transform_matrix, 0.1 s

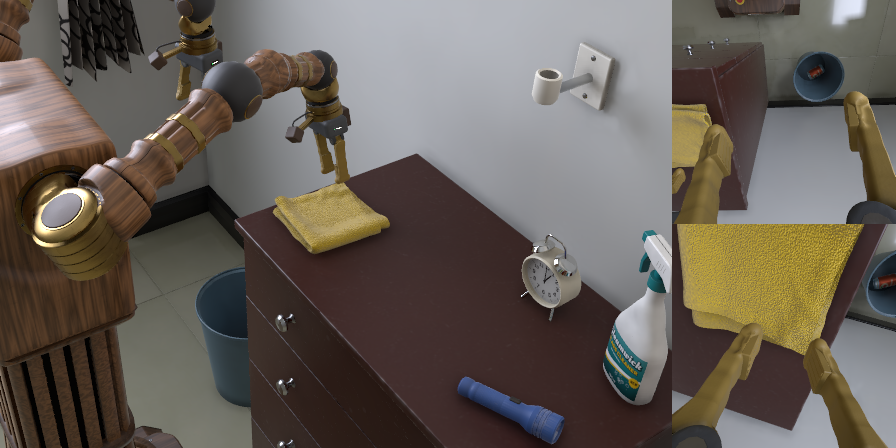R 601 -43 937, 9 -20 -98, 6 98 -19, 40. L 417 144 1046, 0 -1 -100, -23 97 -1, 100. Camera -230 -1236 1943, 45 64 -62, 83 -56 3
right matrix: -0.995 0.058 0.087 0.601 0.040 0.979 -0.198 -0.043 -0.096 -0.194 -0.976 0.937; gripper: 0.040
left matrix: -0.974 -0.226 -0.003 0.417 -0.226 0.974 -0.007 0.144 0.004 -0.006 -1.000 1.046; gripper: 0.100

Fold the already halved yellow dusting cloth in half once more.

right matrix: -0.999 0.032 -0.014 0.569 0.034 0.987 -0.155 -0.025 0.009 -0.155 -0.988 0.948
